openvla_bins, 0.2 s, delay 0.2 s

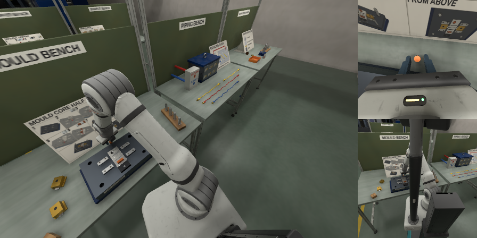R -455 143 787, -32 50 80, 49 -64 59, 34. Base. Head -29 47. Camera 714, 0 -68 -73

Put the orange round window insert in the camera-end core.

128 128 129 128 128 128 79 128 128 128 128 128
